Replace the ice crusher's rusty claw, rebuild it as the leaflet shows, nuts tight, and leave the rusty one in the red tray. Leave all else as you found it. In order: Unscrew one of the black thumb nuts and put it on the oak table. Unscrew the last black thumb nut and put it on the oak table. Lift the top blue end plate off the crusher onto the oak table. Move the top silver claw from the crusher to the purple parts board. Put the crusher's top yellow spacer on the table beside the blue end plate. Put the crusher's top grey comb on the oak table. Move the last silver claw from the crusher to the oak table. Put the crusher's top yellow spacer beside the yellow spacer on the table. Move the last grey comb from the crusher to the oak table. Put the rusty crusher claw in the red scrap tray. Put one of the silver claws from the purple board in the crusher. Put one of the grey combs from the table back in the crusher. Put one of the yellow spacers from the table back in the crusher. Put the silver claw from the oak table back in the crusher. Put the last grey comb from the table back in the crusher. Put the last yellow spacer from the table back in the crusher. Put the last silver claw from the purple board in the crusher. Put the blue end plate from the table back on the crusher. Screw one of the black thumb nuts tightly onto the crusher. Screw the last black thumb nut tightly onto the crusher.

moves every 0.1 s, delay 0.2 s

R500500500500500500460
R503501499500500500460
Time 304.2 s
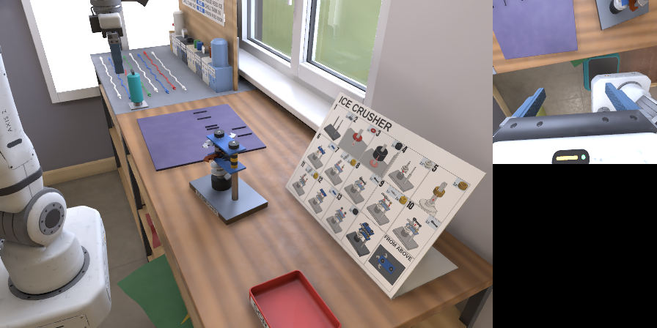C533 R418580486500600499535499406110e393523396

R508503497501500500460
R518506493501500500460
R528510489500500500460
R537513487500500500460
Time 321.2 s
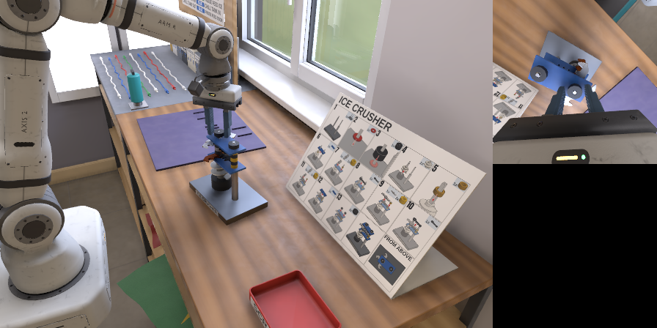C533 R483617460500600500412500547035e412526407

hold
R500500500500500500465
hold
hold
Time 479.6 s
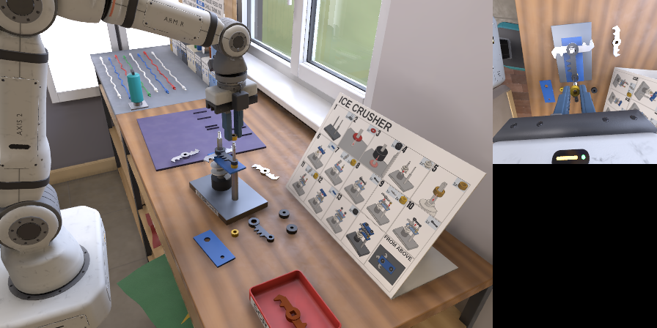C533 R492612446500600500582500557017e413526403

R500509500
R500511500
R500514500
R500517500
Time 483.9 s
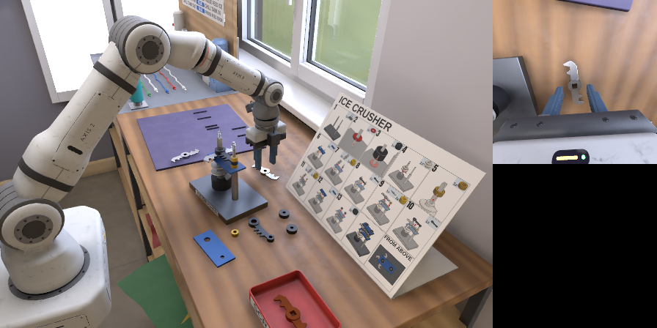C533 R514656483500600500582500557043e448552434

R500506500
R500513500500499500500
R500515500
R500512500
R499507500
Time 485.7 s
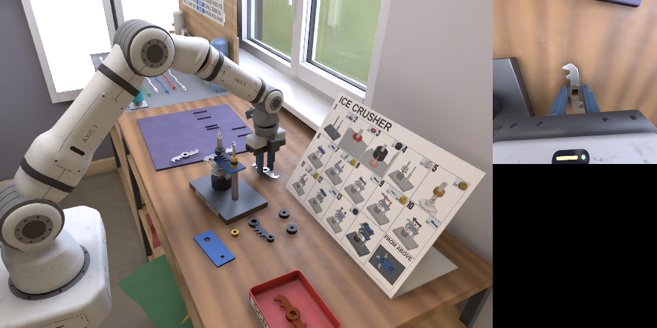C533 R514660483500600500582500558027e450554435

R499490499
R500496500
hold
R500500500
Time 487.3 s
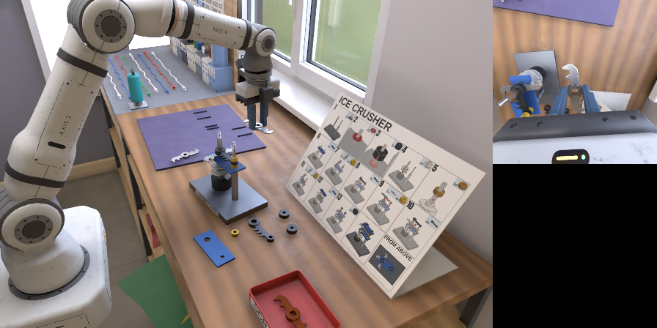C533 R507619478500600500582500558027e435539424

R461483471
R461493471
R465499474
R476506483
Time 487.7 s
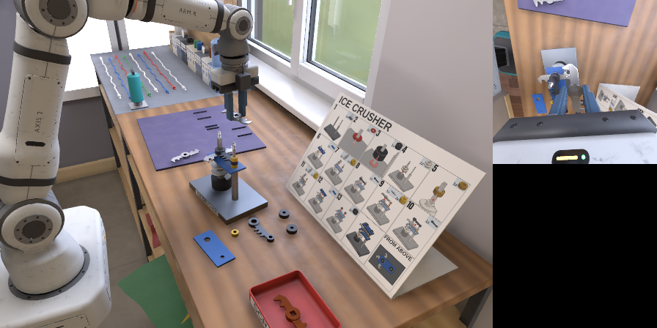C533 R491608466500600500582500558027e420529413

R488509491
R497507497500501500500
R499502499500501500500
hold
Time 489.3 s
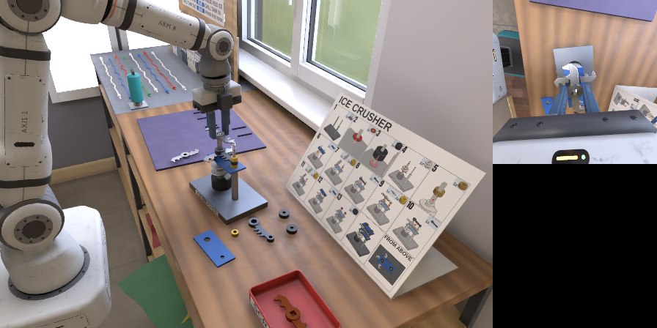C533 R483618460500600500582500557027e412526407

R500517500
R499515500
R500510500
R500504500
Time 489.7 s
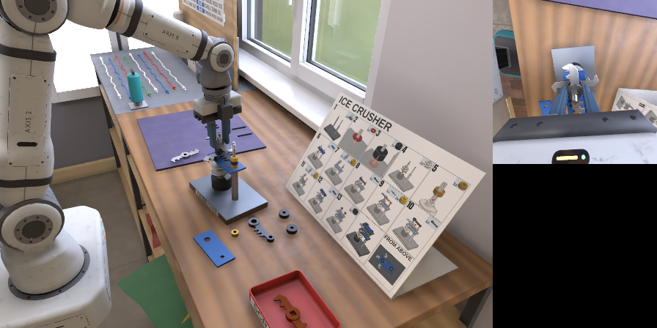C533 R483625460500600500582500557027e414527409

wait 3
R500500500500500500515
R500500500500500500513
hold
hold
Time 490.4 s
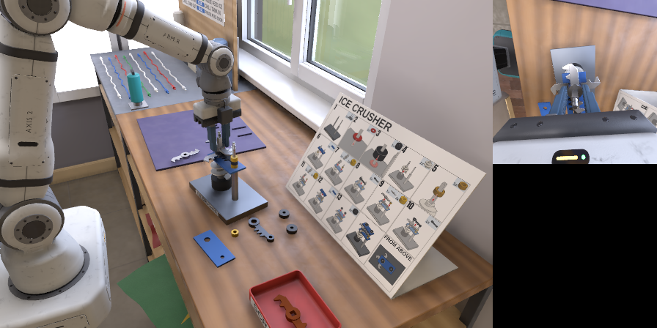C533 R483627460500600500582500557027e415527409

R500499500
R500493500
R500486500
R500476500
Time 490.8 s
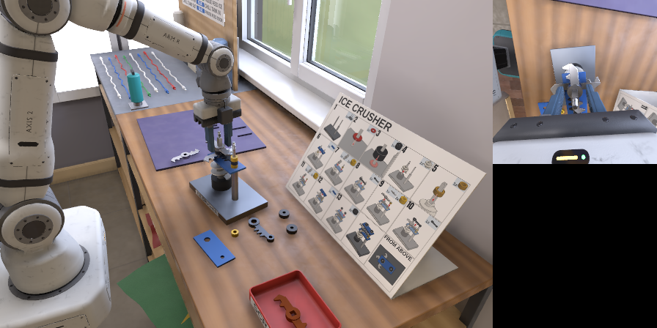C533 R483627460500600500582500557040e415527409

R500469499500500500503
R501467497
R504472492
R512483481500500500495
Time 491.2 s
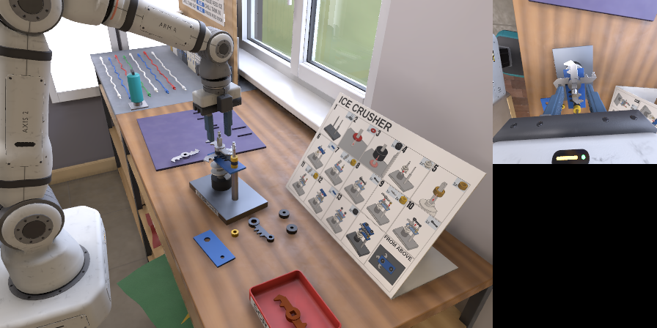C533 R483617460500600500582500557040e412526407

R519494470
R524500461
R526503458
R526509458
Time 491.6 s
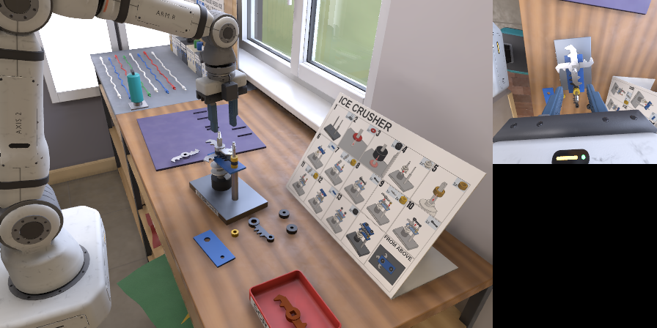C533 R488609452500600500582500557039e411525404

R525517459
R522527464
R518535470
R514542478
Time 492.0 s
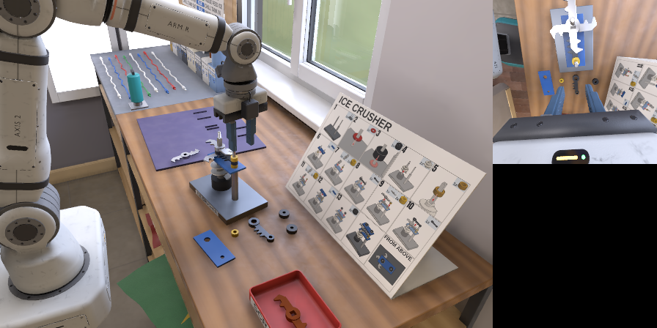C533 R499613434500600501582500557038e416526401

R511547484
R508549488
R506549490
R505545492
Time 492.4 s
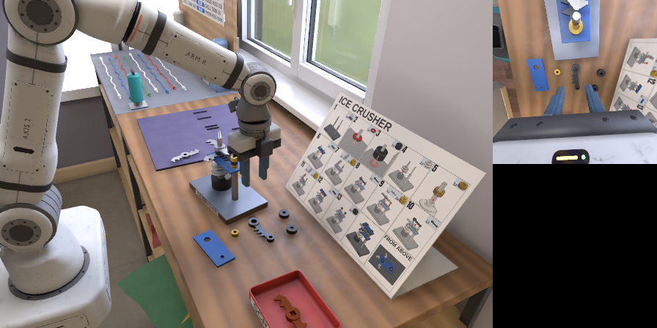C533 R505631423500600501582500557038e425529401

R504540493
R503529496
R501518498
R500507500
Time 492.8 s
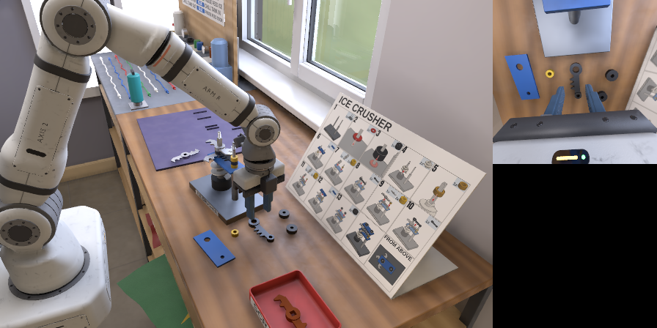C533 R507651420500600500582500557038e436534402

R500501500
hold
hold
R500507500
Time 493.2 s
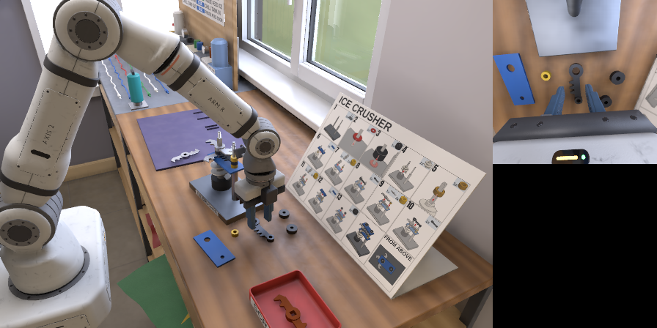C533 R508656419500600500582500557038e439535403

R500513500
R500515500
R499513500
R499507500
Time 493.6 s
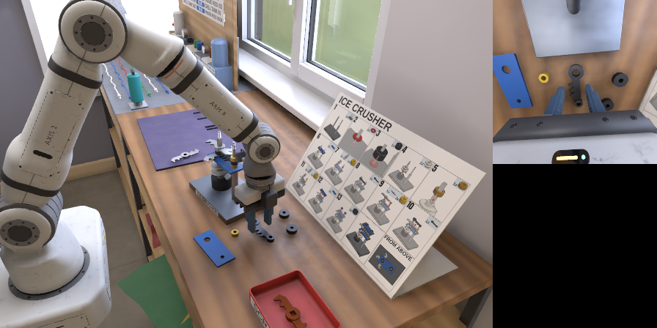C533 R508659419500600500582500557038e440536403

hold
R500500500
R500500500500500500462
hold
hold
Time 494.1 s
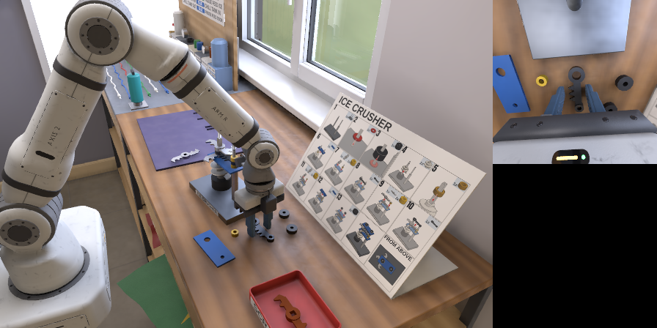C533 R508662419500600500582500557038e442537403

hold
hold
hold
R500496500
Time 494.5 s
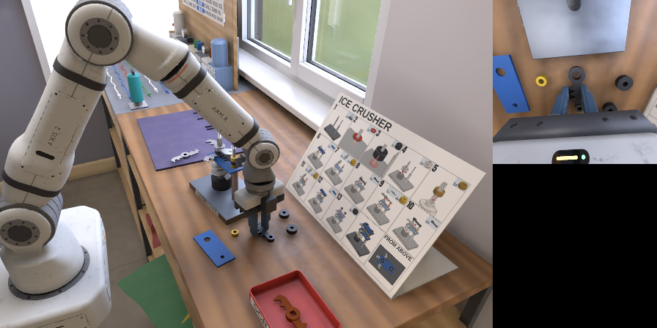C533 R508662419500600500582500557022e442537404

R500490500
R500485500
R500483500
R500486500
hold
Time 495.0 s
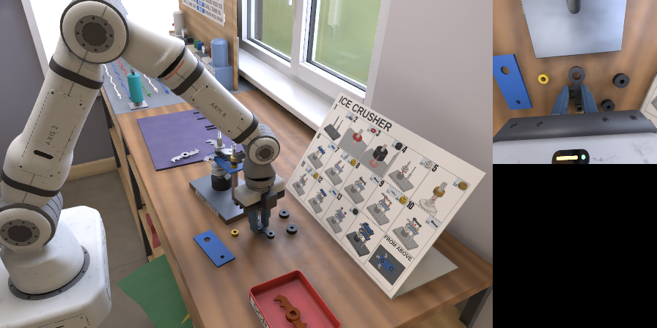C533 R508658419500600500582500557022e440536403

hold
hold
R499493500
R499485500
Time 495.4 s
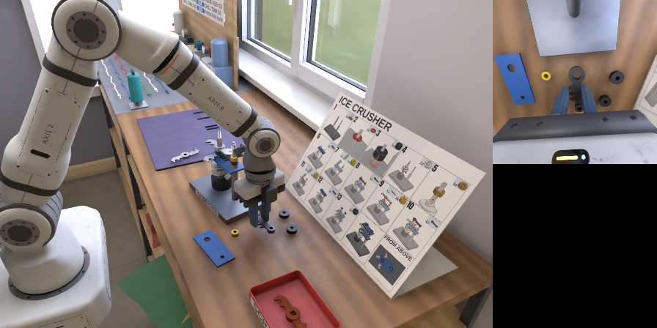C533 R508655419500600500582500557022e438535403

R500473500
R500464500
R499455500
R499451500
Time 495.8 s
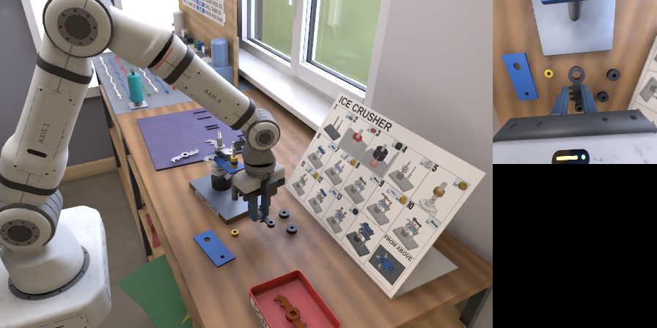C533 R508649419500600500582500557022e435533402

R498449502
R496450506
R491454514
R485460522
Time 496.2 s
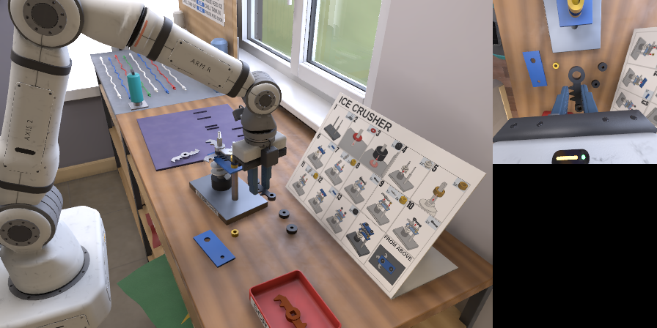C533 R507628420500600500582499557022e425529399

R479470531
R475481538
R474490542
R473497542
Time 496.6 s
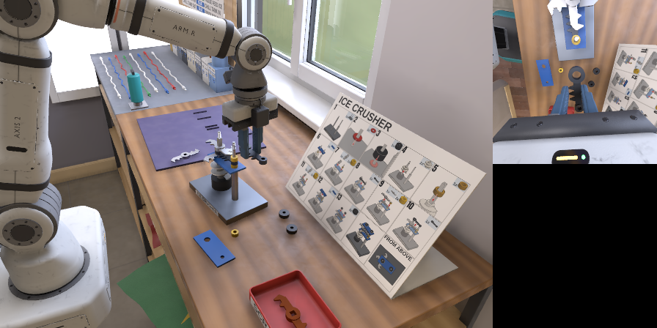C533 R501611429500600500582500557022e416526400

R474501539
R478502533
R486506521
R493509510
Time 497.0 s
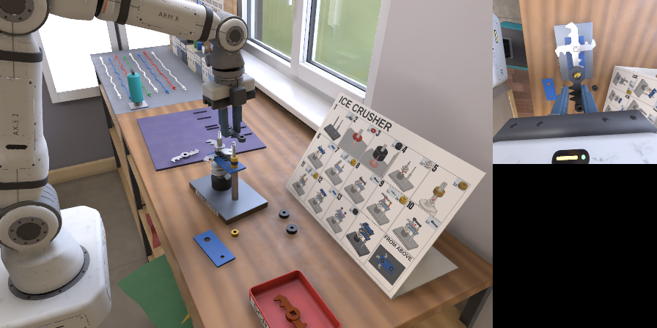C533 R490608447500600500582500557022e411525402

R498507504
hold
hold
hold
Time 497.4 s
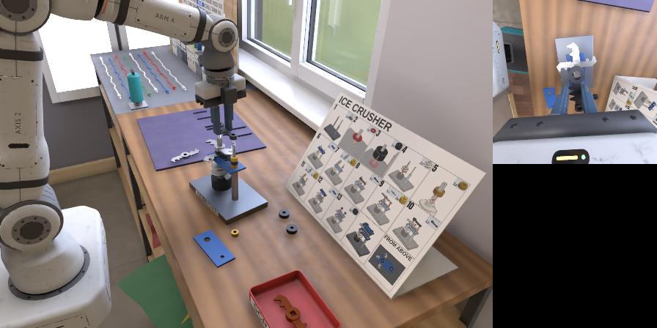C533 R486611453500600500582500557022e410525404

R500503499
R501506500
R501508500
R500508500
R500510500
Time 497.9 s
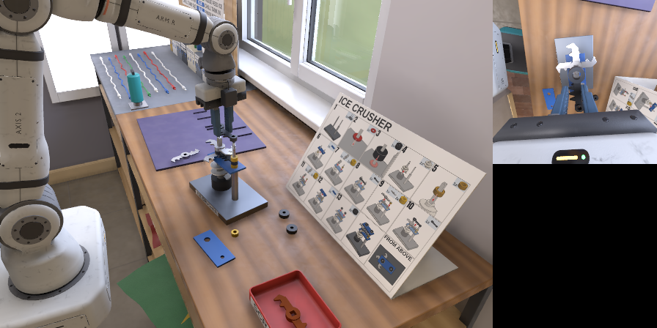C533 R486612453500600500582500557022e411525404

R500513500
R500517500
R500519500
R500516500
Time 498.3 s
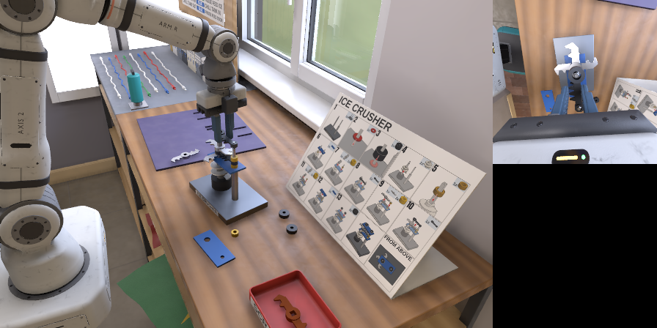C533 R486617453500600500582500557022e412526405

R500511500
hold
hold
hold
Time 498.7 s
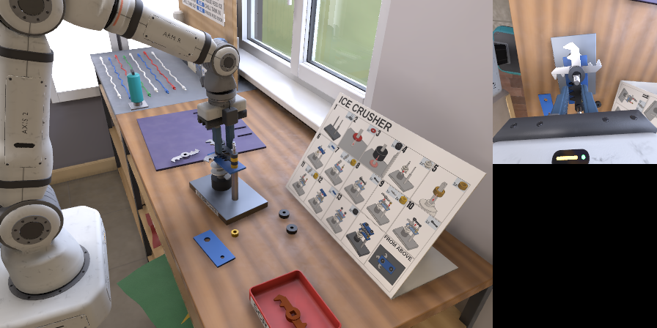C533 R486624453500600500582500557022e414526406

R500500500500500500514
R500500500500500500513
hold
hold
R500498500
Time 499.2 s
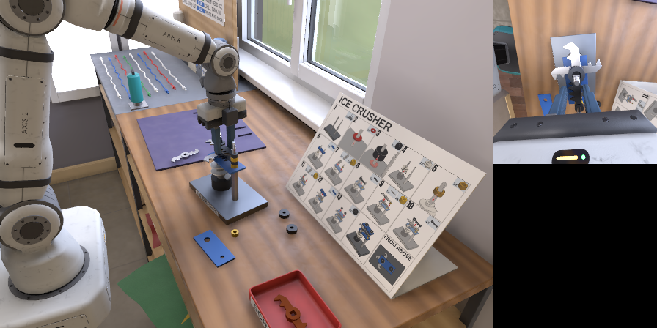C533 R486624453500600500582500557032e414526406

R500492500
R500484499
R499473499
R500467498500500501503
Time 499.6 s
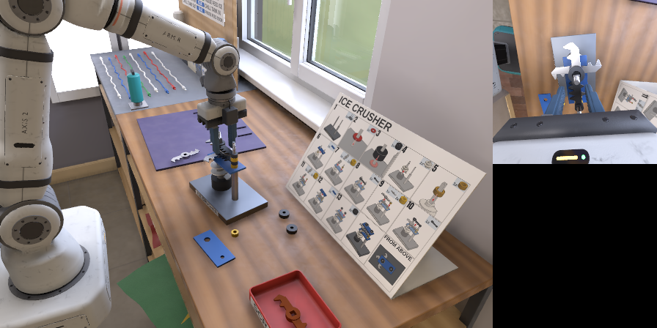C533 R486623453500600500582500557036e414526406

R502472488500500500503
R505484475500500500503
R507496461500500500495
R509506452
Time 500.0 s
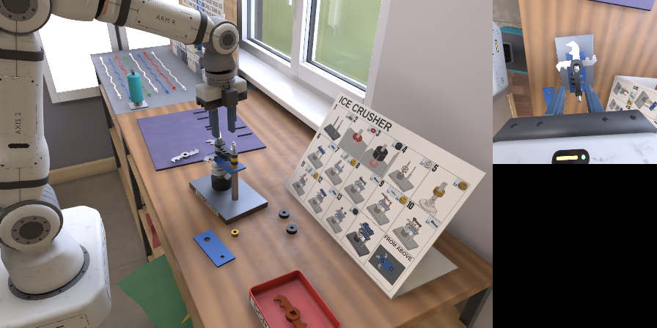C533 R486611451500600500582500557038e410525403

R509518451
R508529456499500500505
R507541465
R506549475
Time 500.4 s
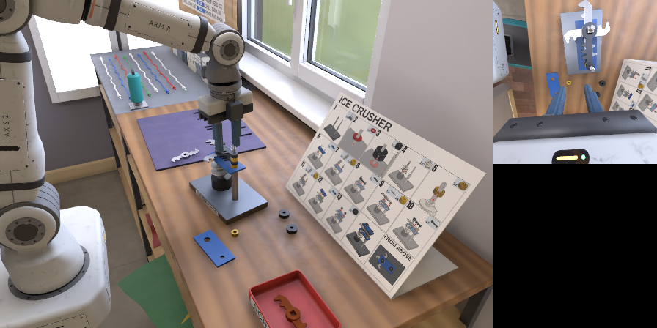C533 R490613432500600501582500557033e408524398

R504553483
R502554488
R502552491
R501546493
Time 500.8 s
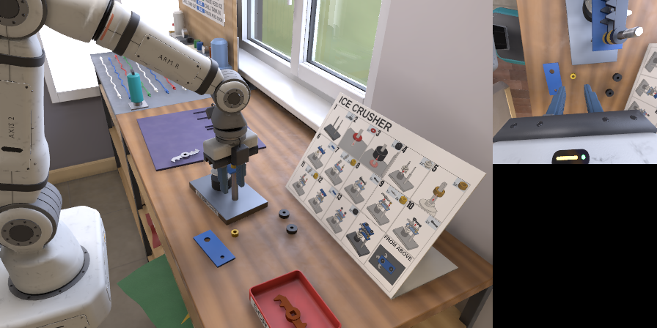C533 R492633420500600500582500557033e415526398

R500534496
R500521498
R500510499
hold
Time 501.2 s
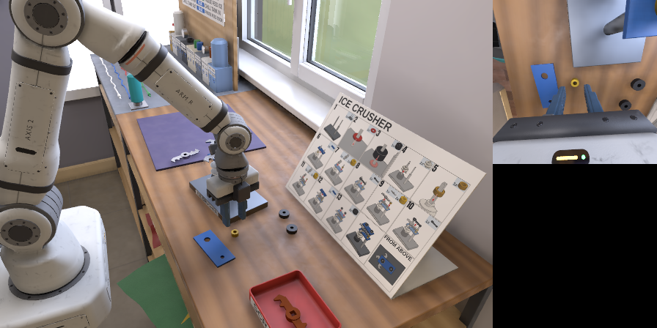C533 R493653417500600500582500557033e427529400

hold
hold
R500506500
R501513500
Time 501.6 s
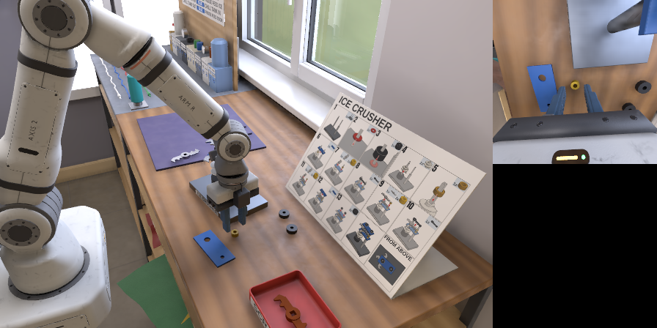C533 R493655417500600500582500557033e429530401

R501515500
R500512500
R499507500
hold
